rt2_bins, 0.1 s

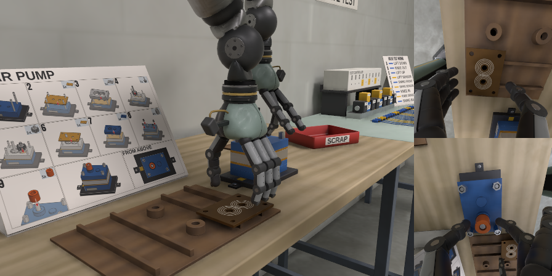R 446 19 125, 0 0 -100, -100 1 0, 46, tips 0 -32 145, 23 102 130, 0 31 147, -23 100 131. L 343 230 66, 0 0 -100, 100 -1 0, 90, tips 0 52 147, 23 -54 148, 0 -55 148, -23 -54 148. Base. Camera -32 737 287, 65 -73 -21, -75 -66 -1

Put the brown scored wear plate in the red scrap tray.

0 128 128 137 128 128 128 162 128 128 128 128 128 128 128 128 128 128 129 127 128 128 128 128 128 128 46 128 128 128 128 128 128 128 128 128 128 128 128 128 128 128
